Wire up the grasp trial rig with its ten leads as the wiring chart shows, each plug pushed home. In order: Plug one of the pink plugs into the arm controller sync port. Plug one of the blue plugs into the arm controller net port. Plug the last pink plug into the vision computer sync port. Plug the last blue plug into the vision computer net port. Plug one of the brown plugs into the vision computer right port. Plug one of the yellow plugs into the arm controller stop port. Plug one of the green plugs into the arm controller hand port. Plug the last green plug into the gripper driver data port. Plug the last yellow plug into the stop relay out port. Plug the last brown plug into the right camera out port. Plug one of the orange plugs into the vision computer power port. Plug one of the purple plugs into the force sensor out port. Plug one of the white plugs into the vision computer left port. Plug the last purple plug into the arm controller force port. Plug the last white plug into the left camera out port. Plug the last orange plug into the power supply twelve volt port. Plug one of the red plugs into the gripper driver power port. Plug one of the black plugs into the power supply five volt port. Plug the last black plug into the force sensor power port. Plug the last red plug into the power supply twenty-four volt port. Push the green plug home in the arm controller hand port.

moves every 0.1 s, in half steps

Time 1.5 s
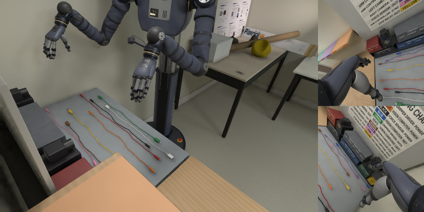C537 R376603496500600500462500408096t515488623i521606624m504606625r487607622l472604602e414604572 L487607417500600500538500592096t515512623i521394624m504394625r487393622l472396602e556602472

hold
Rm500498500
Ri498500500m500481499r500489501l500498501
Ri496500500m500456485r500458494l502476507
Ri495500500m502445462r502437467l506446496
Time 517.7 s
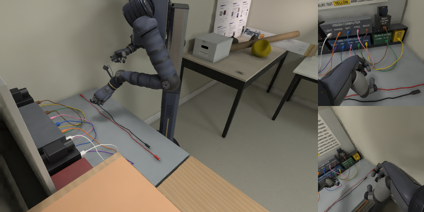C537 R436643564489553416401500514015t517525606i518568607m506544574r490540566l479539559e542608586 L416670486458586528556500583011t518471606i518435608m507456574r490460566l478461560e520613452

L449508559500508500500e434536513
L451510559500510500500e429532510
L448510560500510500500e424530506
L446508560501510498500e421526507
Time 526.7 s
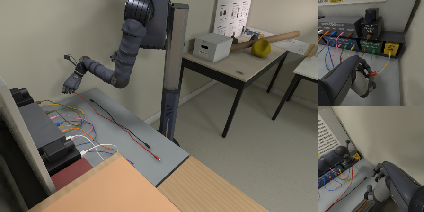C537 R436643564489553416401500513015t517525606i518568607m506544574r490540566l479539559e542608586 L367665499451586514515492599001t518466606i518443608m507456567r490459560l479460554e457623468

L509486459506474500500
L509484459506474500500
L511488461506476500500
L511492459506476500500
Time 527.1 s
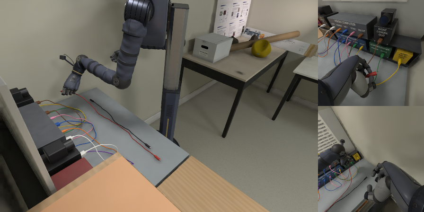C537 R436643564489553416401500513015t517525606i518568607m506544574r490540566l479539559e542608586 L369663490449585509496487599001t518466606i518443608m507456567r490459560l479460554e459623467

L511496459506476500500e506502491
L512500462508476500500
L512506462508476502500
L514508462508476502500
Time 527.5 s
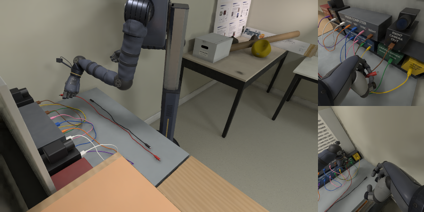C537 R436643564489553416401500514015t517525606i518568607m506544574r490540566l479539559e542608586 L372663481447585505478481596001t518466606i518443608m507456567r490459560l479460554e462624466

L514512462510478503500
L514514462510478503500
L516516463510476503500
L516518465509476505500
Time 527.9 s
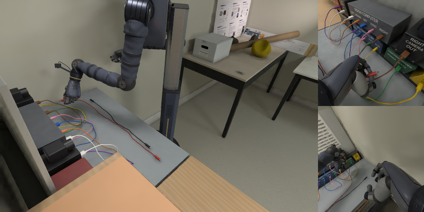C537 R436643564489553416401500513015t517525606i518568607m506544574r490540566l479539559e542608586 L375666473444583502462473589001t518466606i518443608m507456567r490459560l479460554e466624466

L511520466509478505500e512500493
L510522465510478503500
L502524463510478503500
L495526465509478505500
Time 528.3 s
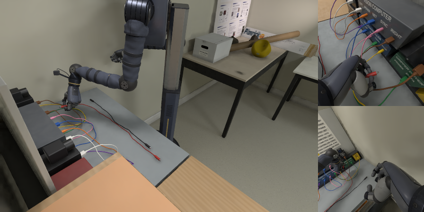C537 R436643564489553416401500513015t517525606i518568607m506544574r490540566l479539559e542608586 L376671465442581498449466579001t518466606i518443608m507456567r490459560l479460554e468625465

L486528467509480505500
L481530470509482505500
L478530473507484504500
L476530475508486502500t499499500i501504498r500500501l500500501
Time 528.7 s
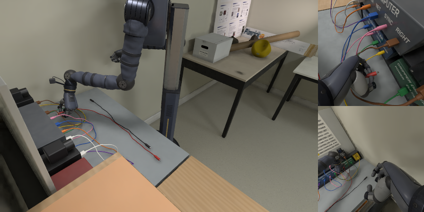C537 R436643564489553416401500514015t517525606i518568607m506544574r490540566l479539559e542608586 L372678458440580495440459569001t518466606i518443608m507456567r490459560l479460554e464624466

L471528478508486502500r500499500
L468528479507488504500t499498499i501505497m500500499r500499499l500499500
L464526486505490504500t500497498l500499498
L462522494504494501500t501496498m500499498r500499498
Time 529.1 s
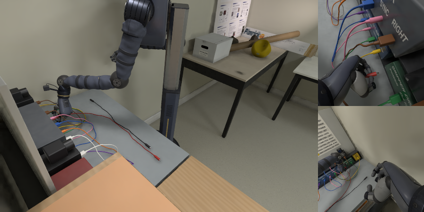C537 R436643564489553416401500514015t517525606i518568607m506544574r490540566l479539559e542608586 L364684454438579493435455561001t517466606i519444607m507456566r490458559l478459553e456622467

L463516500502496501500m500499497r500499498l500499498
L466510503r500499498
L474506503i501504498r499499498l500500499e469490498
L481504503t500498499i501503499r499500499
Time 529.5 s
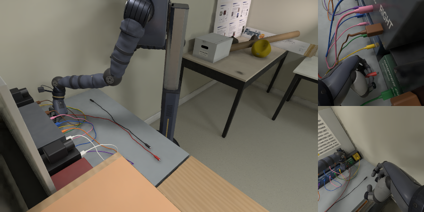C537 R436643564489553416401500514015t517525606i518568607m506544574r490540566l479539559e542608586 L358687455438579493435454561001t517466606i519444607m507455564r490457557l478458552e448619468

L489502501t500499499i500502499m500501502r500501501l501501501
Lm500501503r500501502l501501502
Lr500501503
Lm500500502l500500502
hold
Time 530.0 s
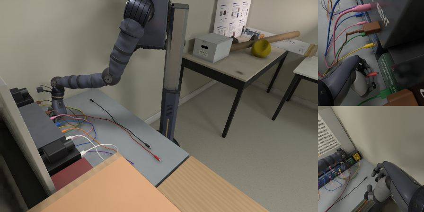C537 R436643564489553416401500514015t517525606i518568607m506544574r490540566l479539559e542608586 L357687455438579493435454561001t517466606i519443608m507456567r490458560l478459554e446619468

hold
hold
L499498498502500499500
L497498495502498499500
L495498495502496499500
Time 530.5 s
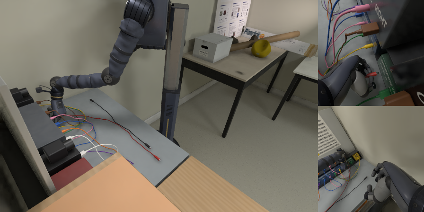C537 R436643564489553416401500514015t517525606i518568607m506544574r490540566l479539559e542608586 L356686455439579494434454559001t517466606i519443608m507456567r490458560l478459555e446619468

L495500496503496497500
L495498496503496497500
L495498496
L497500495502498499500
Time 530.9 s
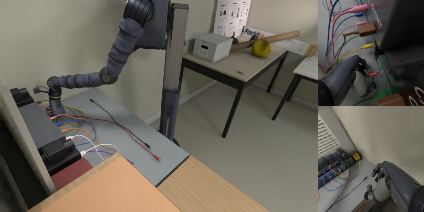C537 R436643564489553416401500514015t517525606i518568607m506544574r490540566l479539559e542608586 L355686454441580494432454557001t517466606i519443608m507456567r490458560l478459555e443617468

hold
hold
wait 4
L501498498
L499498496
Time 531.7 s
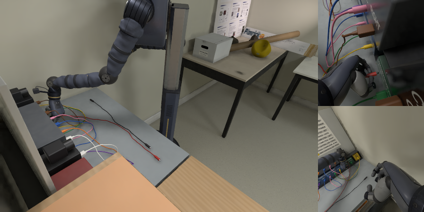C537 R436643564489553416401500514015t517525606i518568607m506544574r490540566l479539559e542608586 L355686453441580494431454556001t517466606i519443608m507456567r490458560l478459555e443617468

hold
L497500497
L497500497
hold
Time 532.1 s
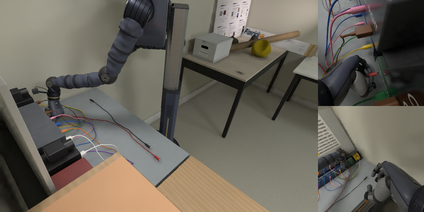C537 R436643564489553416401500514015t517525606i518568607m506544574r490540566l479539559e542608586 L355686453441580494431454556001t517466606i519443608m507456567r490458560l478459555e442617468

L497500497
L497500495
L497498495
L497500495
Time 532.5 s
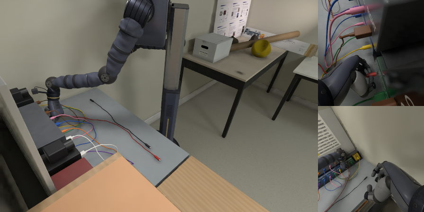C537 R436643564489553416401500514015t517525606i518568607m506544574r490540566l479539559e542608586 L354686452441580494431454556001t517466606i519443607m507456567r490458560l478459555e442617468

hold
L497500497t501498499i501504498
Lm500500499r500500499l501500499
L500500500t501497499i501505498m500500498r500499498l501500498
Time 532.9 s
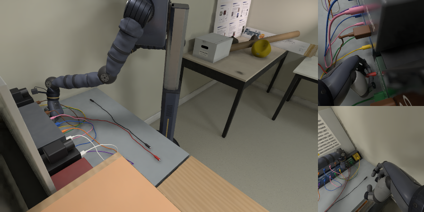C537 R436643564489553416401500514015t517525606i518568607m506544574r490540566l479539559e542608586 L354686452441580494431454556001t517465606i519443607m507456567r490458560l479459554e441617468

Lm500500497l500499498
Lr500499498l500499498
Lm500499498r500499498
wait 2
Lr500500499l500500499
Lt501495498i501506497
L499500498
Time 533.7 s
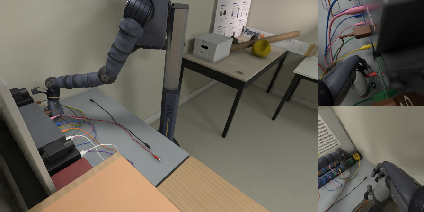C537 R436643564489553416401500513015t517525606i518568607m506544574r490540566l479539559e542608586 L354686452441580494431454556001t517466606i519444607m507455563r490457556l478458551e442617468

hold
Lt501494497i501506497
Lt502492496i502508496
L499498498t502491495i502509495
Lt502490495i502510494m500500499
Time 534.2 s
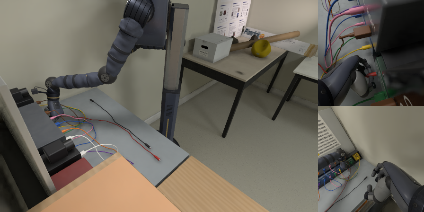C537 R436643564489553416401500514015t517525606i518568607m506544574r490540566l479539559e542608586 L354686452441580494431454556001t517465606i520444607m507455563r490457556l478458551e442617468

L497500497t502489494i501512493
Lt502486493i501514492
L495498496
hold
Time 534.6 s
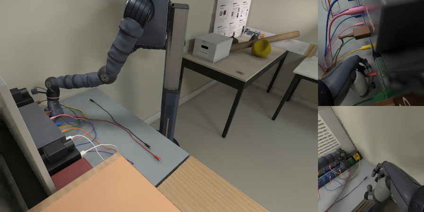C537 R436643564489553416401500513015t517525606i518568607m506544574r490540566l479539559e542608586 L354686452441580494431454556000t516465606i520444608m507455562r490457556l478458551e442617468

hold
L497500497
hold
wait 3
L495500496
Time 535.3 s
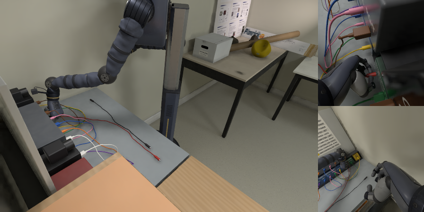C537 R436643564489553416401500514015t517525606i518568607m506544574r490540566l479539559e542608586 L354686452441580494431454556000t516465606i520444608m507455562r490457556l478458551e441617467

L493500494
hold
L493500494
hold
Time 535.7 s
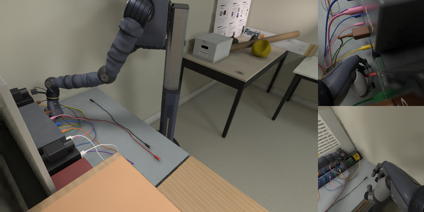C537 R436643564489553416401500514015t517525606i518568607m506544574r490540566l479539559e542608586 L354686451441581494431454556000t515465606i520444608m507455562r490457556l478458551e441616467

L491498494
L490498491
hold
L490498491
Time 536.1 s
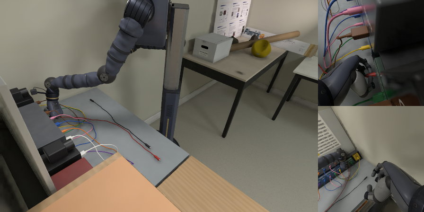C537 R436643564489553416401500514015t517525606i518568607m506544574r490540566l479539559e542608586 L354686451441581494431454556000t515465606i520444608m507455562r490457556l478458551e441616467

hold
L488498491
hold
L489498489
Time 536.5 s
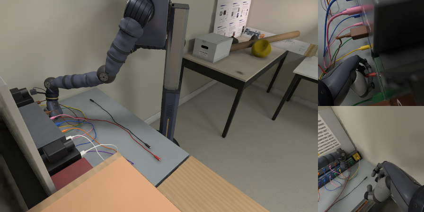C537 R436643564489553416401500514015t517525606i518568607m506544574r490540566l479539559e542608586 L353686451441581494431454556000t514465606i520444608m507455562r490457556l478458551e440616467

L487498488
L487500488
L487500488
L485498486
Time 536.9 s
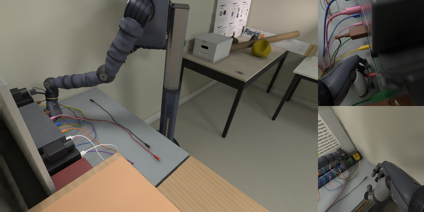C537 R436643564488553416401500514015t517525606i518568607m506544574r490540566l479539559e542608586 L353686451441581494431454556000t513464605i520444608m507455562r490457556l478458551e440615467

hold
hold
Lt507487493
hold
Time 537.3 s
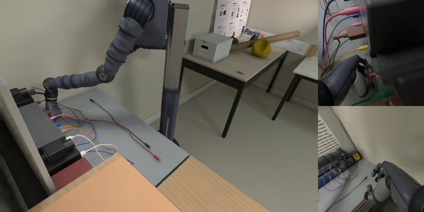C537 R436643564489553416401500514015t517525606i518568607m506544574r490540566l479539559e542608586 L352686450441581494431454556000t514464605i520444608m507455562r490457556l478458551e439615467

hold
hold
L493500494
L497500497
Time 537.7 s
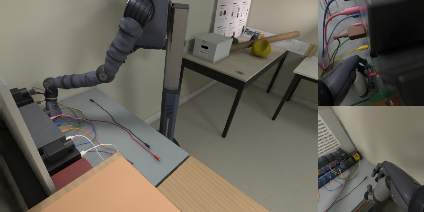C537 R436643564489553416401500514015t517525606i518568607m506544574r490540566l479539559e542608586 L352686450441580494431454556000t515465606i520444608m507455562r490457556l478458551e439615467

L500500500
L503498503
L505498504
L505500504t504488494i501512493
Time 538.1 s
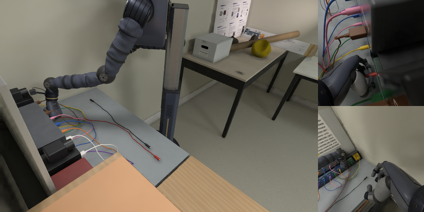C537 R436643564489553416401500513015t517525606i518568607m506544574r490540566l479539559e542608586 L353686451441580494431454556000t516465606i520445608m507455562r490457556l478458551e440616467

L505500504t504490495i501510494
Lt504488494i501511493
Lt503486492i501513491
Lt502487493i498512491
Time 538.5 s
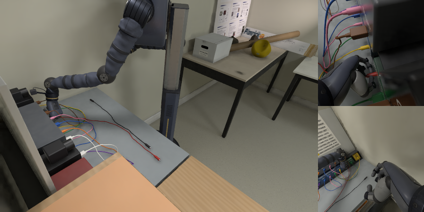C537 R436643564489553416401500513015t517525606i518568607m506544574r490540566l479539559e542608586 L353686451441580494431454556001t517465607i521445609m507455562r490457556l478458551e441616467

Lt502486492i499513490
L503500503t503486492
Li502513491
hold
Lt502489495i501510494
L502500501t501496498i500504498
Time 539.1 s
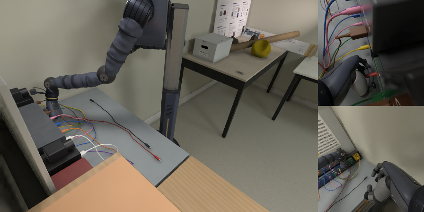C537 R436643564489553416401500514015t517525606i518568607m506544574r490540566l479539559e542608586 L353686451441580494431454556001t517465606i519445608m507455562r490457556l478458551e440616467

L502500499t500501500i500499500
Lt500502500i500498500
Lt500504500i500497500
Lt500504500i500496500
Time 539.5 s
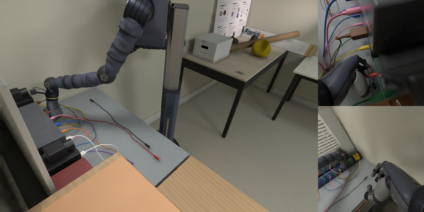C537 R436643564489553416401500514015t517525606i518568607m506544574r490540566l479539559e542608586 L353686451441580494431454556004t517468607i519443608m507455562r490457556l478458551e441616467

Lt500507500i499492500m500501505r500500503l500502504
Lt501503500m500501506r500501504l500501503
Lt501500500m500500506r500502507l501502506
L502496501m499500506
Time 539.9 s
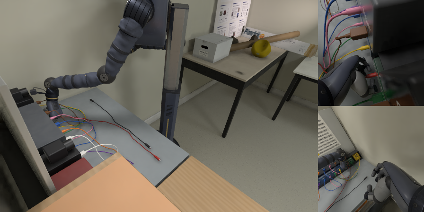C537 R436643564489553416401500514015t517525606i518568607m506544574r490540566l479539559e542608586 L353686451441580494431454556012t517473607i518435608m507456568r490458560l478460555e441616467

L509492505m499500505r500500503l500500503
L519484507m500501504r500500502l500500502
L526478509498502499500r500500502
L532470513496506499500m500500501
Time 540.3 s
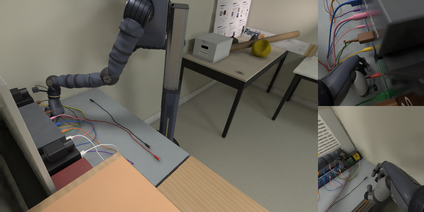C537 R436643564489553416401500513015t517525606i518568607m506544574r490540566l479539559e542608586 L357683452441580494432454557011t518471607i518435608m506457573r490459564l478461558e446619467

L540464521494512498500m500500501l501500501
L547460525490518499500r500501501
L550460528488522499500
L550464530486524498500e554514484
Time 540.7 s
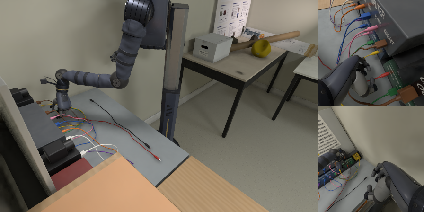C537 R436643564489553416401500513015t517525606i518568607m506544574r490540566l479539559e542608586 L367674457441581496439459568011t518471607i518435608m506457574r490460566l479461559e458623466

L543470531486526498500
L538478529485528496500
L530484533486530496500
L524486534486530498500
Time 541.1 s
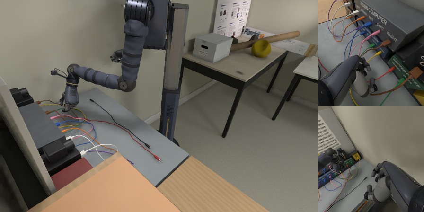C537 R436643564489553416401500513015t517525606i518568607m506544574r490540566l479539559e542608586 L375669464443582500454468583011t518471607i518435608m506457574r490460566l479461559e467625463

L520490532486528498500
L518494532488528499500
L516496533488528499500
L514496533486528498500e509498482
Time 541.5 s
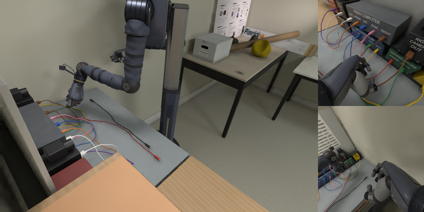C537 R436643564489553416401500513015t517525606i518568607m506544574r490540566l479539559e542608586 L379667472444583504473478594011t518471607i518435608m506457574r490460566l479461559e472625461

L514496533486528496500
L514496533488528497500
L514496533488530499500
L514496533488530499500
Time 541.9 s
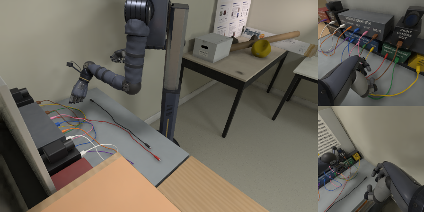C537 R436643564489553416401500513015t517525606i518568607m506544574r490540566l479539559e542608586 L382666479447584507494488599011t518471607i518435608m506457574r490460566l479461559e474624457

L515498535488528497500
L515502537488528499500
L516504542490530499500
L515508545492530498500e501498488
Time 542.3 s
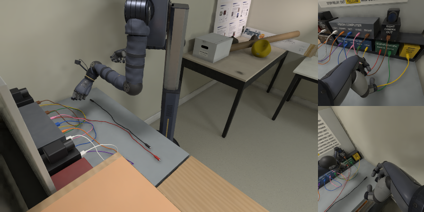C537 R436643564489553416401500514015t517525606i518568607m506544574r490540566l479539559e542608586 L386667488450586511516497599011t518471607i518435608m506457574r490460566l479461559e475624455

L515514550494530498500
L514520556496530501500
L515524558498530499500
L515528560500528500500e496500505
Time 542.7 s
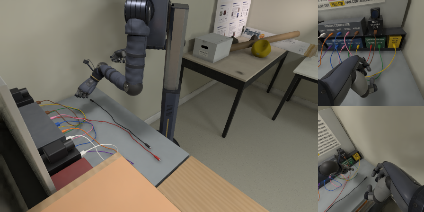C537 R436643564489553416401500514015t517525606i518568607m506544574r490540566l479539559e542608586 L389671500454587519538500592011t518471607i518435608m506457574r490460566l479461559e475624455

L515528560500526500500
L513528559500526500500
L515530560502526501500
L516534556502522501500
